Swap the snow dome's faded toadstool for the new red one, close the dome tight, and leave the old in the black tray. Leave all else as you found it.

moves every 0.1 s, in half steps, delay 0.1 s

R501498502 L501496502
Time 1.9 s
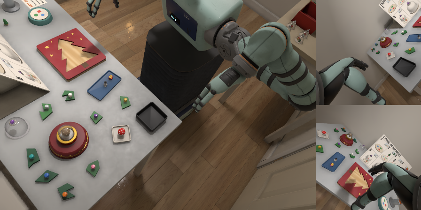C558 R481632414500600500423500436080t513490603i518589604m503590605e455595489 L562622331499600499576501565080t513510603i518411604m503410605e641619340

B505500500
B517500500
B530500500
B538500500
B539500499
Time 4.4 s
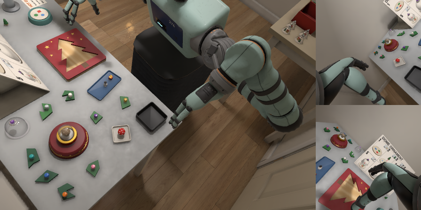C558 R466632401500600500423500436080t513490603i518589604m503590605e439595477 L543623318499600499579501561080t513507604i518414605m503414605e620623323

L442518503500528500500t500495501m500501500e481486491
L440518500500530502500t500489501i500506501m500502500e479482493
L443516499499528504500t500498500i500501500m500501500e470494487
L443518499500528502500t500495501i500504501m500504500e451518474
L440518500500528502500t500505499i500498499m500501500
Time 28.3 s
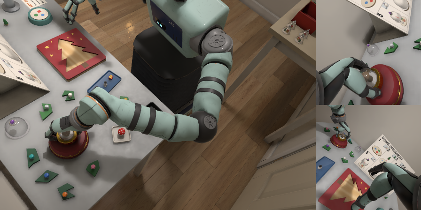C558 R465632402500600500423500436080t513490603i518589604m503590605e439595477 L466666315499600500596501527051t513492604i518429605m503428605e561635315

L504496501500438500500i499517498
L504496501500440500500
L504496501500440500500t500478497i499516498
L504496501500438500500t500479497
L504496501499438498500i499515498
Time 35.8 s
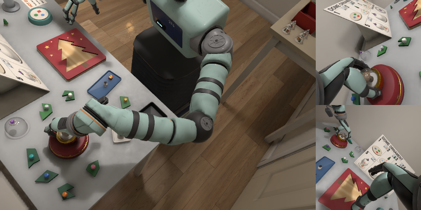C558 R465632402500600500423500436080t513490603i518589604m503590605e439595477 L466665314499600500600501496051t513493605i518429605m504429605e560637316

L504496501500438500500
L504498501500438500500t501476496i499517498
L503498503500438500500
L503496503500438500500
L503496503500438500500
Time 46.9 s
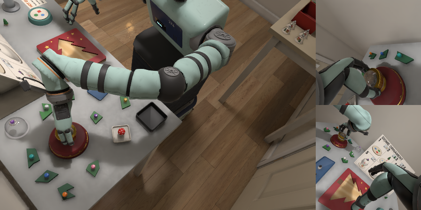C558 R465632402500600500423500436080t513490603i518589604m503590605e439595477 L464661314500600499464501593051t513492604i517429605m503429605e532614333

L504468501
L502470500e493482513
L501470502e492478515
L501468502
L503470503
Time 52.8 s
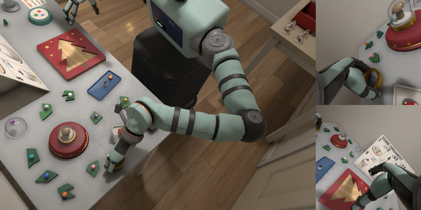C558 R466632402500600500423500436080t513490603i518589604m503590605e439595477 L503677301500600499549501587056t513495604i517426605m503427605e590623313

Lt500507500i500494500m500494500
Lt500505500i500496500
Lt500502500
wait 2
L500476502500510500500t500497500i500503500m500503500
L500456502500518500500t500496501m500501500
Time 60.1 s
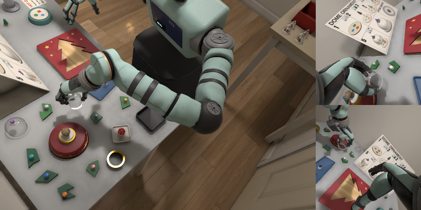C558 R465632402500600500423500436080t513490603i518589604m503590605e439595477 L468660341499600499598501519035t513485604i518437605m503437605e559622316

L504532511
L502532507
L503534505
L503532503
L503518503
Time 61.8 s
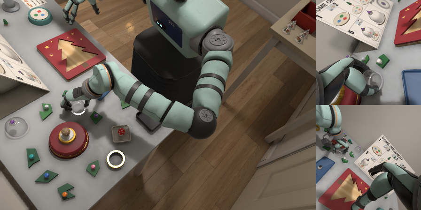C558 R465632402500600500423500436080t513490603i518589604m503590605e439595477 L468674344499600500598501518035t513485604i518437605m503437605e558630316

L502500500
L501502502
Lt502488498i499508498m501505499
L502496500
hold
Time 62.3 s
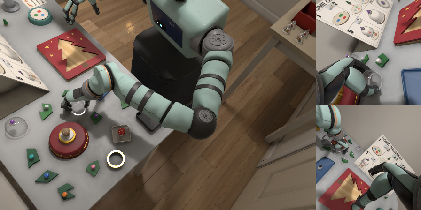C558 R466632402500600500423500436080t513490603i518589604m503590605e439595477 L468675344499600500598501519035t513485604i518437605m503437605e558631316

L501498502
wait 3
Lt500489498i499507499m501504499
Lt500495500i500503500m500502500
Lt500501500i500499500m499500500
Lm500499500
Lt500501500i500498500m500498500
Lt500502500i500498500m500497500
Lt500504500i500496500m500496500
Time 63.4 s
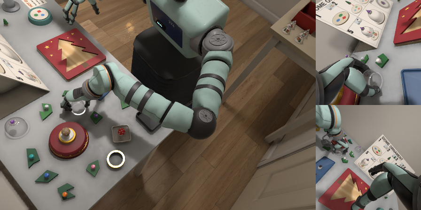C558 R465632402500600500423500436080t513490603i518589604m503590605e439595477 L468675344499600500598501518040t513488604i518434605m503435605e558631316

Lt500508500i500493500m500491500
hold
Li500496500
Lt499501500
Li500499500
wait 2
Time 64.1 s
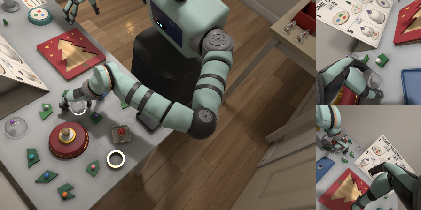C558 R465632402500600500423500436080t513490603i518589604m503590605e439595477 L468675344499600500598501519055t513495604i518427605m503426605e558631316

L500480500
L500462500
L501458502
L501460502
L502460500
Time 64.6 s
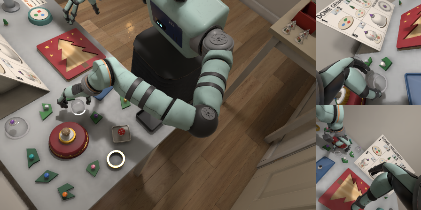C558 R465632402500600500423500436080t513490603i518589604m503590605e439595477 L468667344499600499598501519055t513495604i518427605m503426605e558626316

L503462497
L501464488
L499468477
L502470474
L502470474
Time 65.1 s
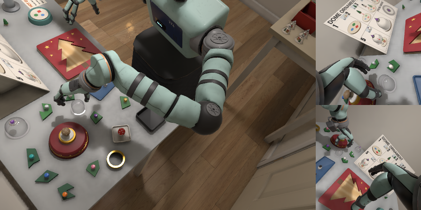C558 R465632402500600500423500436080t513490603i518589604m503590605e439595477 L468659340499600500598501518055t513495604i518427605m503426605e559623316

L500472473
L499476471
L499484469
L498490465
L498490465
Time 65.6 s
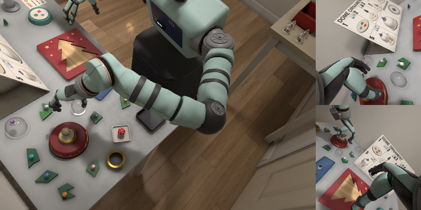C558 R465632402500600500423500436080t513490603i518589604m503590605e439595477 L467654331499600500598501518055t513495604i518427605m503426605e561621316

L500490465
L500490465
L498492465
L498496465
L498500467
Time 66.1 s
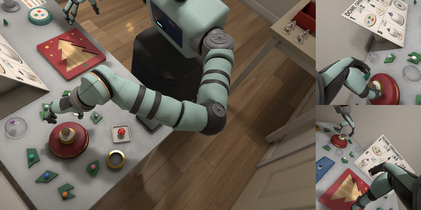C558 R465632402500600500423500436080t513490603i518589604m503590605e439595477 L467652320499600500598501518055t513495604i518427605m503426605e561622315

L498508473
L499516479
L501524488
L502528499
L503518503
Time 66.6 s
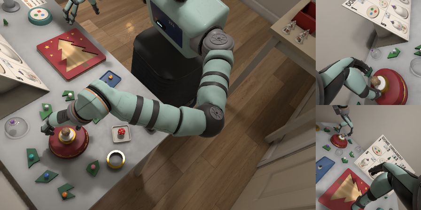C558 R465632402500600500423500436080t513490603i518589604m503590605e439595477 L466657314499600500598501518055t512495604i518427605m503426605e561625315

hold
hold
Lt500497500i500503500m500503500
L502498500t500491500i500509500m500508500
Lt500488500i500512500m500512500
L502498500t500488500i500512500m500512500
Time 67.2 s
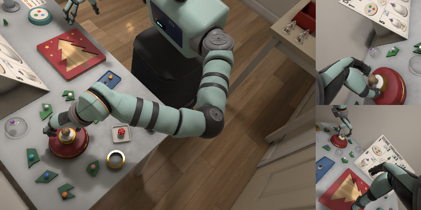C558 R465632402500600500423500436080t513490603i518589604m503590605e439595477 L466659315499600500598501518045t513490604i518433605m503432605e562626315

Lt500490500i500512500m500512500
Lt500490500i500511500m500512500
Lt500491500i500505500m500506500
Lt500496500i500500499m500504500
L501498502t501495498i500506498m500503498
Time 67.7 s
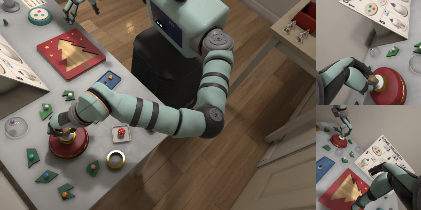C558 R465632402500600500423500436080t513490603i518589604m503590605e439595477 L466659314499600500598501519019t512477605i518445606m503446606e562626315

Lt501488496i499511497m500505497
Lt502482494i499514496m501507497
hold
Lt502482494i499514496m501507498
hold
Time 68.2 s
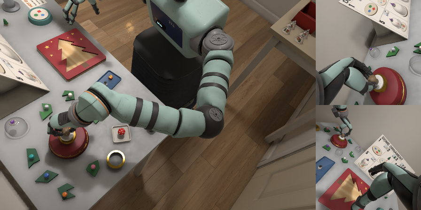C558 R465632402500600500423500436080t513490603i518589604m503590605e439595477 L466659315499600500598501519016t513476604i518447605m504447605e562626315

hold
hold
hold
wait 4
L504496501
L504494501
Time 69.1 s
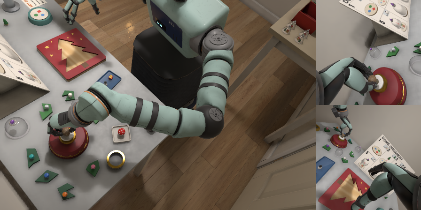C558 R465632402500600500423500436080t513490603i518589604m503590605e439595477 L466659315499600500598501519016t513476604i517447606m504447606e562626315

hold
L503492503
hold
L502492500
L502492500
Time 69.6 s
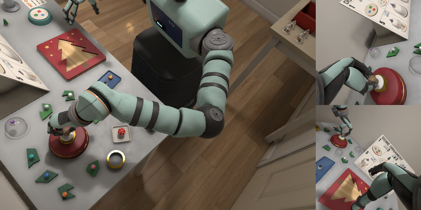C558 R465632402500600500423500436080t513490603i518589604m503590605e439595477 L466659315499600500598501519016t513475604i517447606m504447606e562626315

L504492501
L502492500
L501492502
L501492502
L502492500
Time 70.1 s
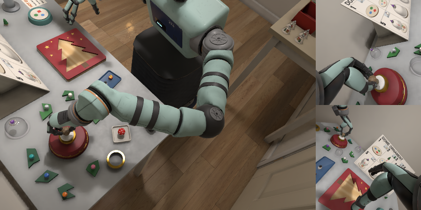C558 R465632402500600500423500436080t513490603i518589604m503590605e439595477 L466657314499600500598501519015t513476604i517447606m504447606e562625315

L503492503
L503490503
L502490500t501486496i500511496m500506498
L500492500t500489497i500509497m500505498
hold
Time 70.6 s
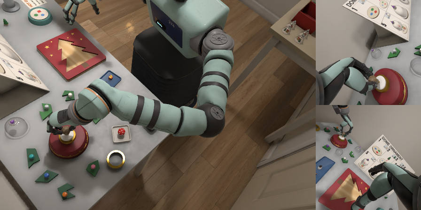C558 R466632402500600500423500436080t513490603i518589604m503590605e439595477 L466656314499600500598501519015t513476604i518448606m504448606e562625315

hold
L520488509i499508497
L538480513
L546484515t502487496
L549492518t503485495i499510496
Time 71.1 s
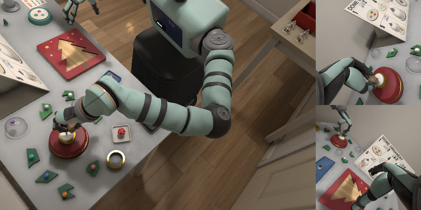C558 R465632402500600500423500436080t513490603i518589604m503590605e439595477 L471653316499600499598502519016t512476604i518448605m503448606e565623314

L547494519t503483494i499511496m500506497
L544494521t503482494i499512496
L546496521
L549498520
L551498520
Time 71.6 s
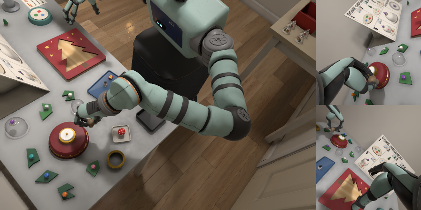C558 R465632402500600500423500436080t513490603i518589604m503590605e439595477 L486653322498600499598502519015t512476604i518448605m503448605e580621313

L551498520
L549498520
L549498520
L549498520
L547500519
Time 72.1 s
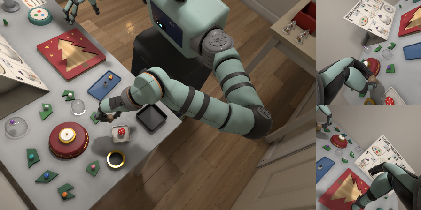C558 R466632402500600500423500436080t513490603i518589604m503590605e439596477 L499654327498600499598502519015t512476604i518448605m503448605e594618314

L547500519
L547498519
L547502519
L545506519
L547506519
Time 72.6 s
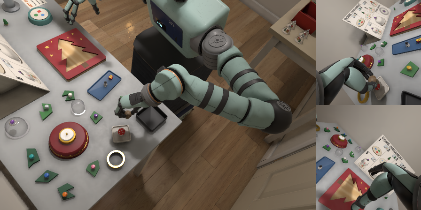C558 R466632402500600500423500436080t513490603i518589604m503590605e439596477 L511655332498600499598502519015t512476604i518448605m503448605e604615317

L549508520
L549508520
L549508520
L545512519
L541518516
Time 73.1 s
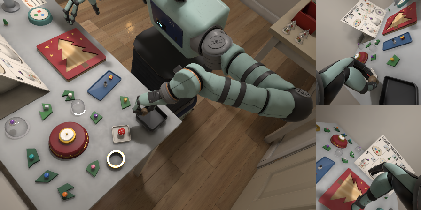C558 R466632402500600500423500436080t513490603i518589604m503590605e439596477 L524658337498600499598502519015t512476604i518448605m503448605e618610325

L531518507502498500500
L519516505e509468523
L520512501502496500500e499420547
L517516506500498498500e466370574
L505530514499504498500e417364573
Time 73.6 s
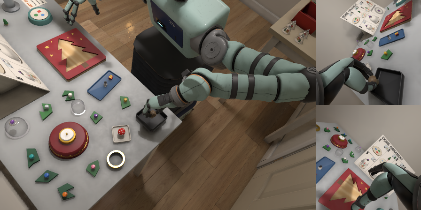C558 R466632401500600500423500436080t513490603i518589604m503590605e439595476 L532664338498600500598502521015t512476604i518448605m503448605e622590340

L495544511498504500500e397404545
L497534505500502500500e428454516
L503514503e471488501
L506500499502500500500e492500498
Le497502495
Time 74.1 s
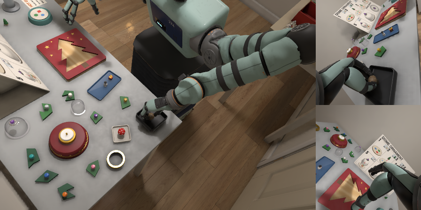C558 R465632402500600500423500436080t513490603i518589604m503590605e439596477 L531671339499600500598501519015t512476604i518448605m503448605e607577346

L501496502e497502495
Le495502495
hold
hold
L502500500
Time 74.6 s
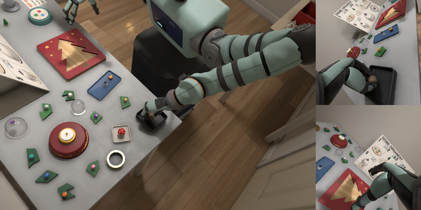C558 R465632402500600500423500436080t513490603i518589604m503590605e439595477 L531671340499600500598501519015t512476604i518448605m503448605e607577346

L502502500
L500504500
L500504502e513528472
L502502500e515528473
L502496500e495500497
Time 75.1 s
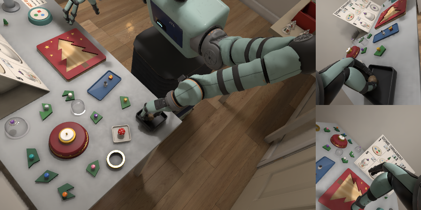C558 R466632402500600500423500436080t513490603i518589604m503590605e439596477 L531672339499600500598501519015t512476604i518448605m503448605e609581343

Le489494504
L501498502
hold
Lt502483495i499513495m501505499
hold
Lt501485495i500512496m500504499
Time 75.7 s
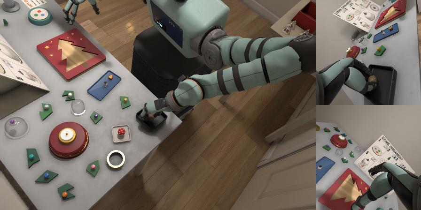C558 R466632402500600500423500436080t513490603i518589604m503590605e439596477 L531672339499600500598501519015t512476604i517448605m503448605e610581343

Lt501493498i500505498m500502499
Lt501500500i500499500m500500499
Lt500501500m500499500
Lt500501500i500498500m500498500
Lt500502500i500498500m500498500
Lt500504500i500496500m500496500
Lt500510500i500490500m500490500
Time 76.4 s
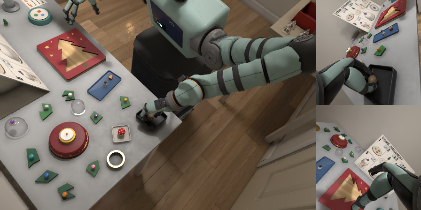C558 R466632402500600500423500436080t513490603i518589604m503590605e439596477 L531672339499600500598501519022t512479604i518444605m503445605e610581343

Li500489500m500489500
hold
hold
hold
hold
hold
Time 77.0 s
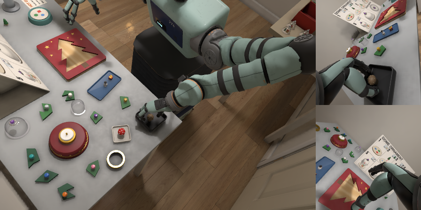C558 R466632402500600500423500436080t513490603i518589604m503590605e439596477 L531672339499600500598501519041t512488604i518433605m503434605e610581343

L501482502e495486513
L498466500e499482522
L493464496e511500505
L489470493e517522481
L484478490e512534466
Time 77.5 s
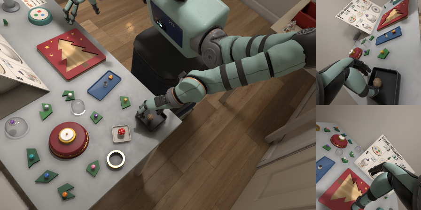C558 R466632402500600500423500436080t513490603i518589604m503590605e439596477 L529666338499600500598501519042t512488604i518433605m503434605e611579346

L477484484e501534463
L476488482e489524469
L475488484
L475492484
L473496483
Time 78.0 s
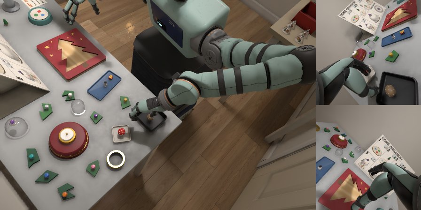C558 R466632402500600500423500436080t513490603i518589604m503590605e439595477 L522663333500600500598500519042t512488604i518433605m503434605e609585338

L473498485e469508484
L473496485e474512481
L473494483
L473494483
L475498486e468506488
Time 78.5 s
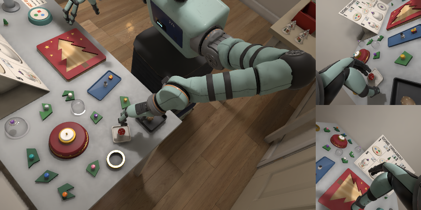C558 R466632401500600500423500436080t513490603i518589604m503590605e439595477 L514663328500600500598500519042t512488604i518433605m503434605e604587335

L475502486e473512485
L475506484e470510489
L477510484e470510489
L484516490e475514486
L493524496e481518485
